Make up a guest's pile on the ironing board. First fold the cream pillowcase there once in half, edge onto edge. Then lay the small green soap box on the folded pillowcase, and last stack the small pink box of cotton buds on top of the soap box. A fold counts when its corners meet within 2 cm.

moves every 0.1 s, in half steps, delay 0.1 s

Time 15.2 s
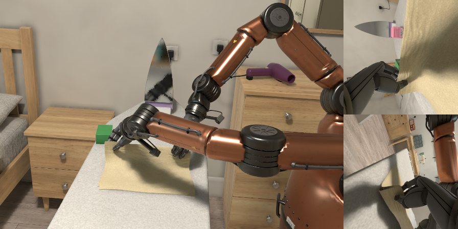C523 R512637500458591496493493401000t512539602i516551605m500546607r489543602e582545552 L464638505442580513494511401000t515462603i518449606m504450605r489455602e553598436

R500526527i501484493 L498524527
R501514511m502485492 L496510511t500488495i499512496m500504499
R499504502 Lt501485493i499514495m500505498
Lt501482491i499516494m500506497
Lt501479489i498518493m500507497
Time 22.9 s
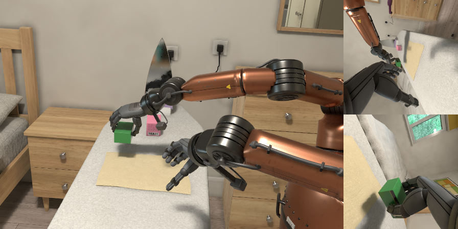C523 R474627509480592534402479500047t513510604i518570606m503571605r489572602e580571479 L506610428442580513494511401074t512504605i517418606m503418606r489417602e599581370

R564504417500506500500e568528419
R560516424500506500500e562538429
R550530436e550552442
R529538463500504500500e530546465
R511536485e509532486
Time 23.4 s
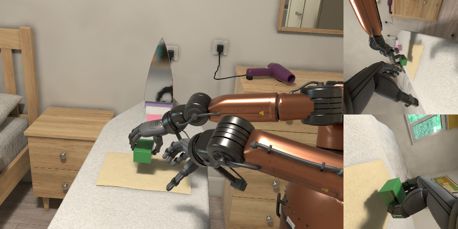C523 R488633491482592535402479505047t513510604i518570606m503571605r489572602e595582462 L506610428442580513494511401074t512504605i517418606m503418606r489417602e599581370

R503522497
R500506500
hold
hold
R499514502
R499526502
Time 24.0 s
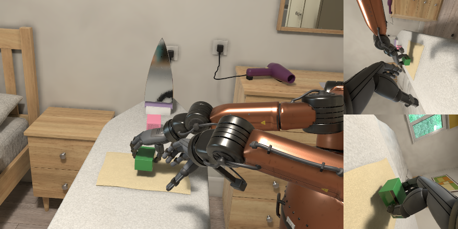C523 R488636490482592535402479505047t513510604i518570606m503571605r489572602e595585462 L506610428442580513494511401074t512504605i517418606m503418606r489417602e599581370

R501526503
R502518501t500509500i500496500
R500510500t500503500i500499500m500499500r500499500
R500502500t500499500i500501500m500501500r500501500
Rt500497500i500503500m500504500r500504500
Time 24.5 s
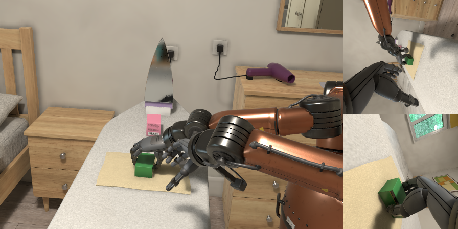C523 R488642490482592535402479505048t513509605i518570606m503571605r489572602e595587462 L506610428442580513494511401074t512504605i517418606m503418606r489417602e599581370

Rt500495500i500505500m500506500r500506500
Rt500492500i500508500m500507500r500506500
Ri500505500m500504500r500503500
Rm500501500
Rt499499500
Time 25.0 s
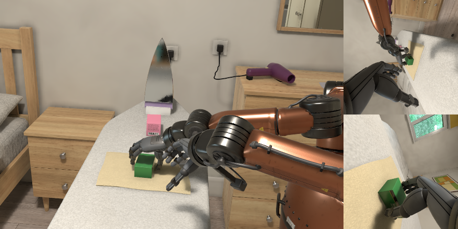C523 R488641490482592535402479505064t513501605i518578606m503578605r489578602e595587462 L506610428442580513494511401074t512504605i517418606m503418606r489417602e599581370

hold
hold
R500482500t500495500i500505500m500505500r500505500
R499462502
R502438507495498496500
R503420518491496495500
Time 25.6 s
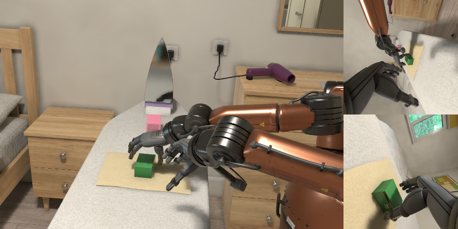C523 R488634491483593534402480505074t512496605i518583606m503582605r489583602e595582462 L506610428442580513494511401074t512504605i517418606m503418606r489417602e599582370

R502428547487496494500
R502450578483496493500
R505476598482496492500e467398584
R505494604483496493500
R504502606483494493500
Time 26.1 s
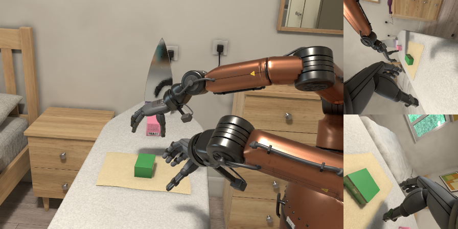C523 R489622511488597519401487503075t513496605i518583606m503583605r489583602e588557481 L506610428442580513494511401074t512504605i517418606m503418606r489417602e599581370

R505504604483494493500
R505502604483496493500
R504504606484496491500
R504504606482494492500
R505504602482494492500
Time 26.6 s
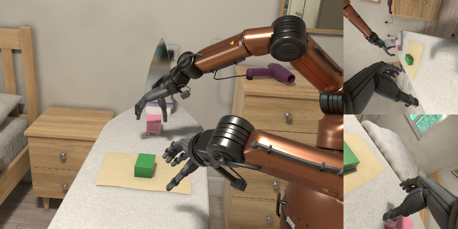C523 R490624540495600502400495500075t513496605i518583606m503583605r489583602e578548508 L506610428442580513494511401074t512504605i517418606m503418606r489417602e599581370

R504506600483496493500
R503510589487496494500
R503516564491498495500
R503520537494498498500
R501514515
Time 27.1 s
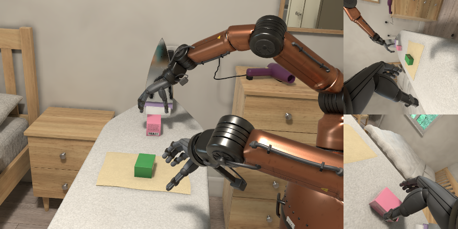C523 R491627560500600491400500497075t513496605i518583606m503583605r489583602e572552526 L506610428442580513494511401074t512504605i517418606m503418606r489417602e599581370

hold
hold
hold
R500520500
R500542500500502500500
R500550500
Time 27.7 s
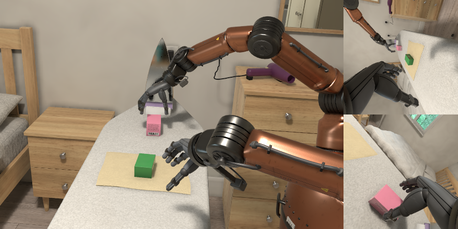C523 R491631561500600491400500497075t513496605i518583606m503583605r489583602e571554527 L506610428442580513494511401074t512504605i517418606m503418606r489417602e599581370

R501546498t500504500i500496500m500495500r500495500
R500534500
R500522500t500504500m500495500r500495500
Rm500500499
R502502501t500504500i500499500m500499500
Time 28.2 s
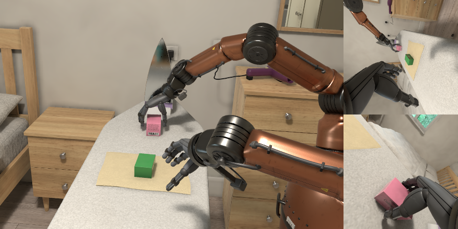C523 R490641560500600491400500497066t513500605i518579606m503577605r489578602e569558528 L506610428442580513494511401074t512504605i517418606m503418606r489417602e599581370

Rt500502500i500498500
R500500500t500510500i500490500m500488501r500488500
Rt500510500i500490500m500488500
Rt500510500i500490500m500493500r500495500
Rt500497500i500497500
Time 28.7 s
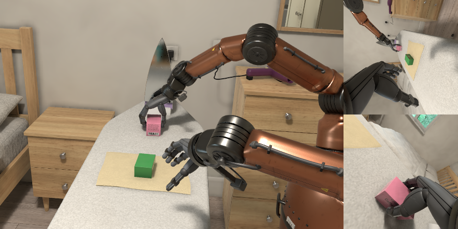C523 R490641560500600491400500497048t513508605i518569606m503568606r489568602e569558528 L506610428442580513494511401074t512504605i517418606m503418606r489417602e599581370

Rt500499500i500500499r500499500
Rt500504499i500498499m500497499r500499500
Rt500510499i500495499m500496499
Rt500511499i500494500m500496499r500498500
hold
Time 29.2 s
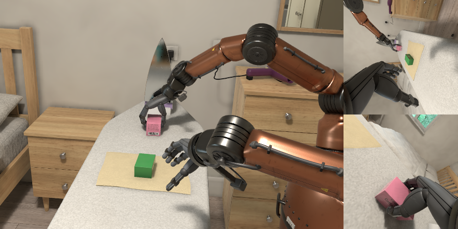C523 R490641560500600491400500497046t513509604i518567605m503567605r489568602e569558528 L506610428442580513494511401074t512504605i517418606m503418606r489417602e599581370

Rt500512499i500493499m500494499
hold
Ri500493499
hold
R500490500
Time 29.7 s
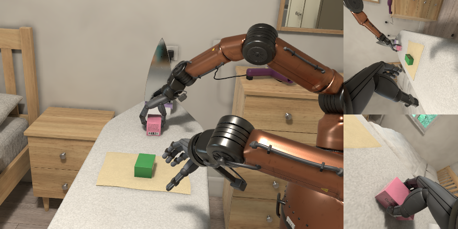C523 R490641560500600491400500497045t513509604i518566605m503566605r489567602e569558528 L506610428442580513494511401074t512504605i517418606m503418606r489417602e599581370

R500476500
R501454492
R501434477500502500500
R500434454
R498452428500502500500
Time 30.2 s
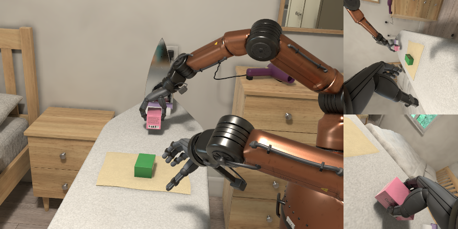C523 R490630557500600491400500498045t513509605i518566605m503566605r489567602e573551523 L506610428442580513494511401074t512504605i517418606m503418606r489417602e599581370

R495472410500504500500
R495488404
R495494402500502500500
R497494405501502498500
R495494402500504500500
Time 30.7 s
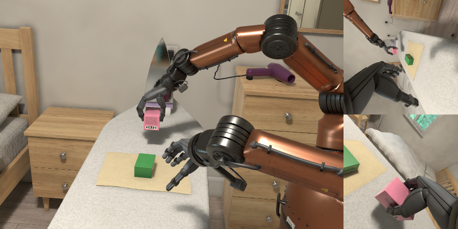C523 R489624532500600491400500501045t513509605i518566605m503566605r489567602e578549506 L506610428442580513494511401074t512504605i517418606m503418606r489417602e599581370

R495494402
R495494402500502500500
R495494402500502500500
R496496406500502500500
R496500413500502500500
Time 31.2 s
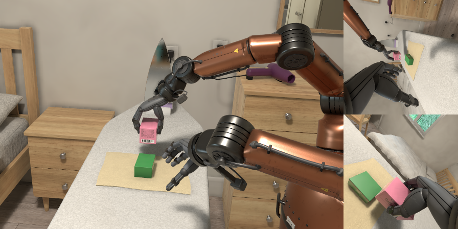C523 R488623504500600491400500503045t513509605i518566605m503566605r489567602e584554489 L506610428442580513494511401074t512504605i517418606m503418606r489417602e599581370

R497506430500502500500
R499514456500502500500
R499514477
R499508491
hold
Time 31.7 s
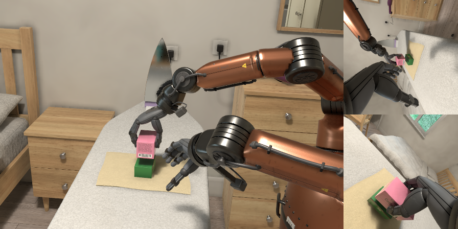C523 R488626490500600491400500505045t513509605i518566605m503566605r489567602e585558482 L506610428442580513494511401074t512504605i517418606m503418606r489417602e599581370

hold
hold
hold
R502512501
R502526501500502500500
R501526503
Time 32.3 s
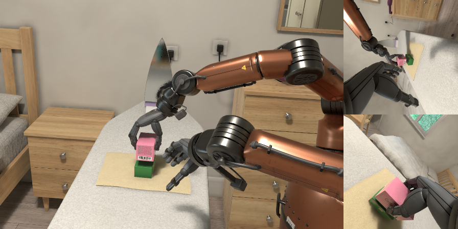C523 R488629490500600491400500505045t513509605i518566605m503566605r489567602e585559482 L506610428442580513494511401074t512504605i517418606m503418606r489417602e599581370

R501518503t500509500i499495500m500496500
R502510501t500503500i500498500m500499500
Rt500499500i500501500m500501500r500501500
Rt500497500i500503500m500503500r500504500
Rt500496500i500505500m500505500r500506500
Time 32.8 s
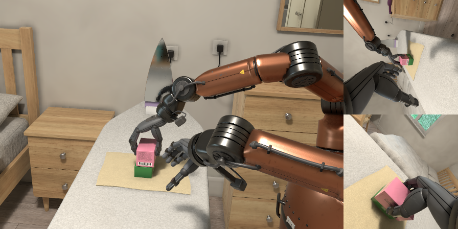C523 R488631490500600491400500506049t513506605i518568605m503568606r489568602e584560482 L506610428442580513494511401074t512504605i517418606m503418606r489417602e599581370

Rt500491500i500510500m500511500r500510500
Rt500495500m500509500
Rt500498500i500505500
Rm500501500
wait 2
R500484500t500494500i500506500m500506500r500506500
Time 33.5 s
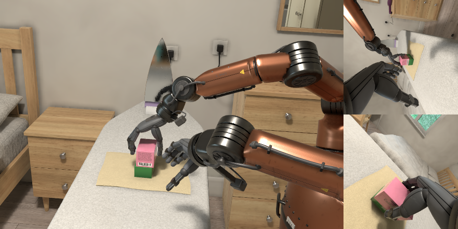C523 R488631491500600491400500506065t513501605i518578605m503578606r489578602e584560482 L506610428442580513494511401074t512504605i517418606m503418606r489417602e599581370

R499466502
R501446503
R505428506
R517422518
R530428537
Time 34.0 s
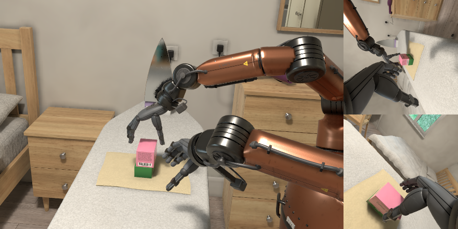C523 R489618492499600491400500506077t513494605i518584605m503584606r489584603e588554483 L506610428442580513494511401074t512504605i517418606m503418606r489417602e599581370

R543448556
R552468569
R555478570
R557482573
R552484567
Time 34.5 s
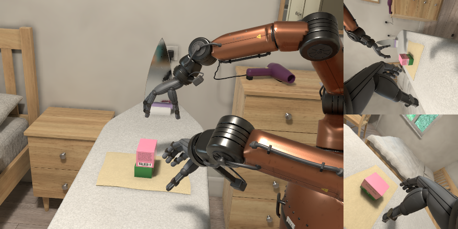C523 R501607508499600491400500506077t513494605i518584605m503584606r489584603e597539491 L506610428442580513494511401074t512504605i517418606m503418606r489417602e599581370

R546484561
R535488547
R524494531
R512496514
hold
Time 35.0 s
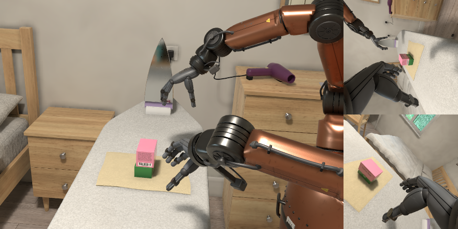C523 R511604522499600491400500506077t513494605i518584605m503584606r489584603e602532497 L506610428442580513494511401074t512504605i517418606m503418606r489417602e599581370

hold
R500500500
hold
hold
hold
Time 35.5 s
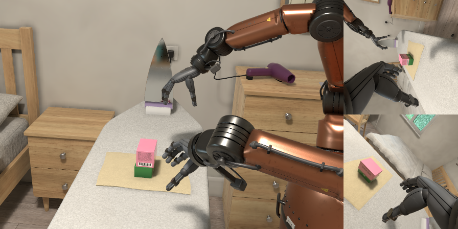C523 R511604522499600492400500506077t513494605i518584605m503584606r489584603e602532497 L506610428442580513494511401074t512504605i517418606m503418606r489417602e599581370

hold
hold
hold
hold
hold
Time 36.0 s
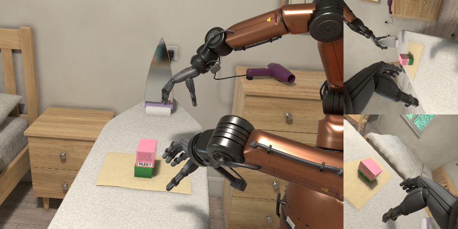C523 R511604522500600492400500506077t513494605i518584605m503584606r489584603e602533497 L506610428442580513494511401074t512504605i517418606m503418606r489417602e599581370

done
